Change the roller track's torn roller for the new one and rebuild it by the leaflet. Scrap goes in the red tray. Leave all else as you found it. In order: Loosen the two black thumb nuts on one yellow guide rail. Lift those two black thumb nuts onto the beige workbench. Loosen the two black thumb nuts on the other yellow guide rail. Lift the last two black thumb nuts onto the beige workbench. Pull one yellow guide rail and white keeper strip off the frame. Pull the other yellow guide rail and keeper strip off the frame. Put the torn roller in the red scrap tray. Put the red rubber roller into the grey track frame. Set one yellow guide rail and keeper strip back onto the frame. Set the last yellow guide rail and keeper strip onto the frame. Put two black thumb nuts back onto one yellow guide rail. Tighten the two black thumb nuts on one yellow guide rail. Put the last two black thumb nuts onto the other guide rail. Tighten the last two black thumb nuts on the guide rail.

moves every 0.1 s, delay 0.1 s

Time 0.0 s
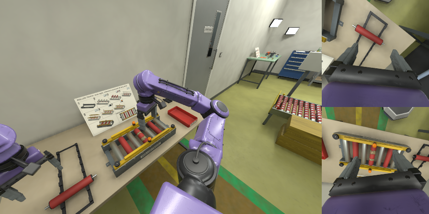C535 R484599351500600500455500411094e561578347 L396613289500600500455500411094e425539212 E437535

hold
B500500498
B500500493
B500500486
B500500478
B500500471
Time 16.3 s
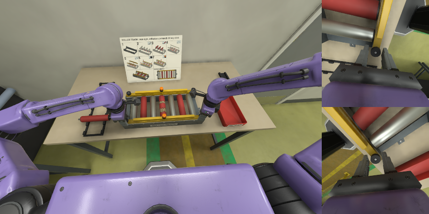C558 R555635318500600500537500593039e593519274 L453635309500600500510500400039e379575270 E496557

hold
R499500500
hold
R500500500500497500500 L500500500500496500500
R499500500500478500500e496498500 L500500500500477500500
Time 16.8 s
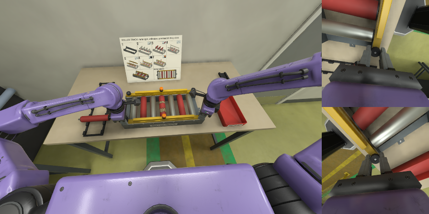C558 R555635318500600500536500593025e593519274 L453635309500600500510500400027e379575270 E496557

R499500500500456500500 L500500500500456500500
R499500500500440500500 L500500500500441500500
R499500500500435500500e534523501 L500500500500435500500
R499500500500433500500 L500500500500434500500
R499500500500434501500e536530501 L500500500500434500500e501492500
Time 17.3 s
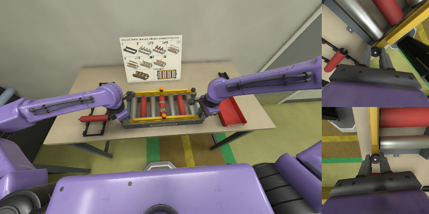C558 R555635318501600500467500594025e598522275 L453635309500600500573500432027e379571270 E496557

R500500500500434501500e533530500 L500500500500434500500
R499500500500434501500 L500500500500434500500
R499500500500433501500e526529499 L500500500500434500500
R499500500500433500500e522529500 L500500500500434500500
R499500500500433500500 L500500500500434500500
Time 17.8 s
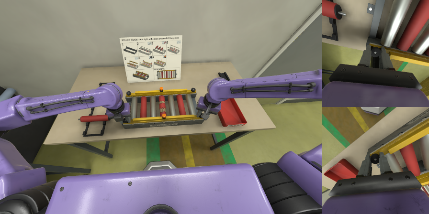C558 R555635318500600500401500512025e613536275 L453635309500600500594500535027e379566270 E496557

R499500500499434500500e517526500 L500500500500434500500e502490502
R500500500499434500500 L500500500500434500500
R500500500499434500500 L500500500500434500500
R500500500500434500500 L500500500500433500500e504487501
R500500500500434500500 L500500500500433500500
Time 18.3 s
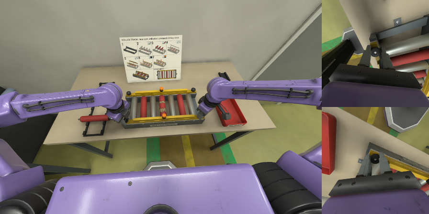C558 R555634318500600500430500429025e618544275 L453635309500600500531500595027e380562271 E496557

R500500500500434500500 L500500500500434500500e504490501
R500500500500434500500 L500500500500434500500
R500500500500434500500 L500500501500434500500e504489501
R500500500500434500500 L500500501500434500500
R500500500500434500500 L500500501500434500500
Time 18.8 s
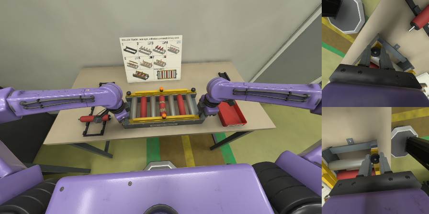C558 R555635318500600500522500402025e621551275 L453635309500600500436500577027e382556271 E496557

R500500500500434500500e505513500 L500500501500434500500e506485500
R500500500500433500500 L500500501500433500500
R500500500500433500500 L500500501500433500500e506487500
R500500500500434500500 L500500501500434500500
R500500500500434500500 L500500501500434500500
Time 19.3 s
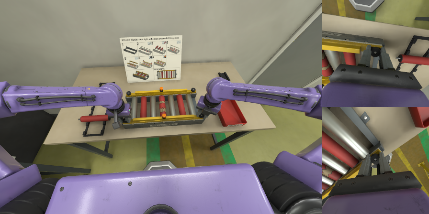C558 R555635318500600500594500467025e623556275 L453635309500600500401500486027e385550271 E496557

R500500500500434500500e503510500 L500500501500434500500e509482499
R500500500500434500500 L500500501500434500500
R500500500500434500500 L500500501500434500500e509482498
R500500500500434500500e502511500 L500500500500434500500e517473498
R500500500500437500500 L500500500500437500500e530461496
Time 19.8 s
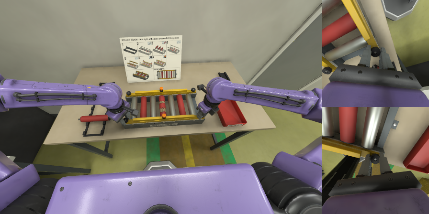C558 R555634318500600500578500562025e625560275 L453635309500600500458500409027e389541271 E496557

R500500500500441500500 L501500499500442500500e552443493
R500500500500456500500 L500500500500456500500e555447492
R500500500500475500500 L500500501500474500500
R499500500500490500500
R500500500
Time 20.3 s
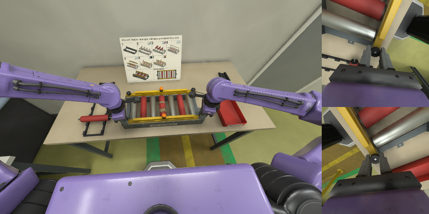C558 R555634318500600500522500598025e625563275 L453635309501600500526500403027e406523268 E496557

hold
R500500500500500500510 L500500501500501501510
L500500501500501501508
hold
R500500500500514500500 L500500500500514500500e504497499
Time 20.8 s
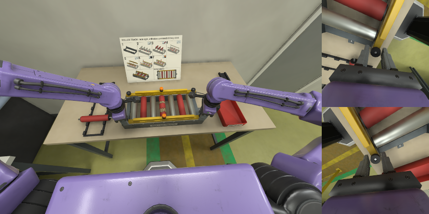C558 R555634318500600500520500598035e625564274 L453635309500600500526500403035e407522268 E496557

R500500500500536499500 L500499499500536500500e503497499
R499500500500555499500 L500499499500554500500
R499500500500564500500e497493502 L500500499500563500500
R499500500500566500500 L499501500500566500500
R499499500500566500500e499495500 L499501500500566500500e470526503
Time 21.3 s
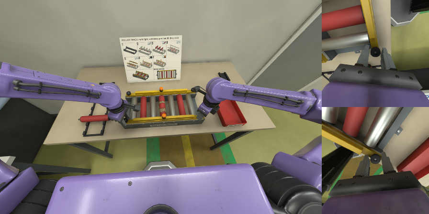C558 R555635318500600500575500566035e625562275 L453635309500600500464500407035e405523269 E496557

R500499500500566500500 L499500500500566500500
R501500500500566500500 L500500500500566500500e474527503
R501500500500566500500 L501500500500566500500
R500500500500566500500e498492501 L501500500500566500500e480525503
R500500500500566500500 L500500500500566500500
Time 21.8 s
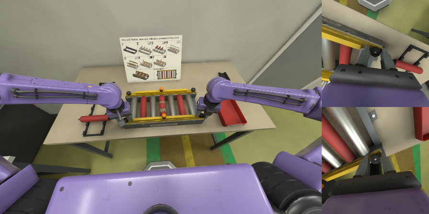C558 R555634318500600500596500472035e624559275 L453634309500600500402500481035e394535270 E496557

R500500500500566500500 L499500500500566500500e484523501
R500500499500566500500 L500500500500566500500
R500500499500566500500 L500500500500566500500e488521501
R500500500499566500500 L500500500500566500500
R500500500499566500500e495488502 L500500500500566500500e490520501
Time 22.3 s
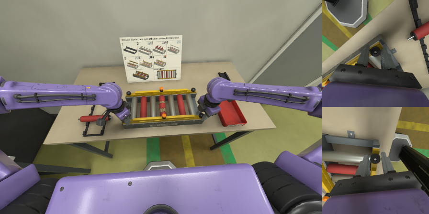C558 R555634318500600500528500404035e623554275 L453634309500600500432500573035e387544270 E496557

R500499500499566500500 L500500500500566500500
R500500500500566500500e494487501 L500500500500566500500
R500500500500566499500 L500500500500566500500
R500500500500566499500e492484501 L500500500501566500500e493517500
R500499500500566500500 L500500500501566500500
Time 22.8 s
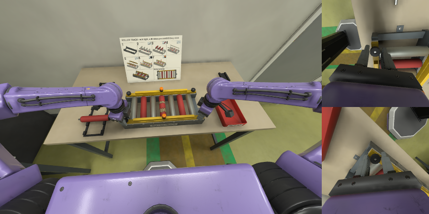C558 R555635318500600500426500432035e619547275 L453635309500600500535500594035e383553271 E496557

R500499500500566500500 L499500500500566500500
R500500500500566500500e488479500 L500500500500566500500e495515500
R500500500500566500500 L500500500500566500500
R500500500500566500500e485478500 L500501500500566500500
R500500500500566500500 L500500500500566500500
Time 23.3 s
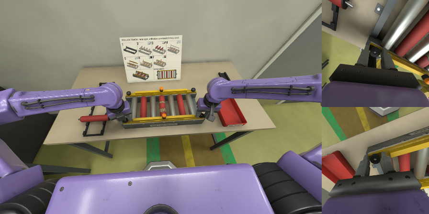C558 R555635318500600500401500516035e615539275 L453634309500600500595500530035e382558271 E496557

R500500500500566500500e480475499 L500500499500566500500e496514499
R500500500500566500500e477475499 L500500500500566500500
R500499500500566500500 L500500500500566500500
R500499500500566500500e472473499 L500500500500566499500
R500499500500566500500 L499500500500566499500e496517498
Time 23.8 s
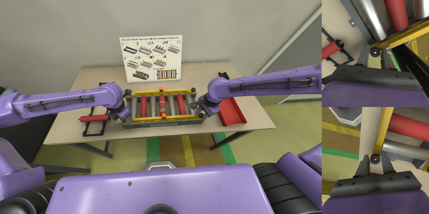C558 R555634318500600500461500592035e605528275 L453634309500600500576500435035e380564271 E496557

R500500499500566500500e451467498 L500500499500566500500
R500500500501552500500e449469497 L500500500500552500500
R500500501501530499500 L500500500500530500500
hold
R501500500500502500500
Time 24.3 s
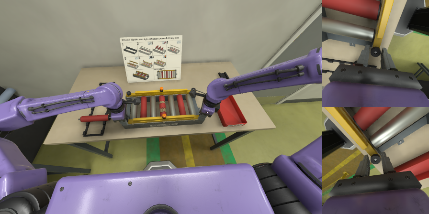C558 R555634318500600500536500593035e588516274 L453634309500600500511500401035e380569271 E496557

L501500500
L500500500500500500500
R500500499500500500500
R499500499500500500465 L499500500500500500465
hold
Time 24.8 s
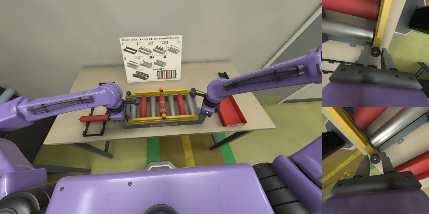C558 R555635318500600500537500593035e587515274 L453635309500600500510500400035e379569270 E496557

hold
R500500500
R500500500500495500500e499500500 L500500501500495500500
R500500500500475500500e504502500 L500500501501476500500
R500500500500454500500 L500500501500454500500
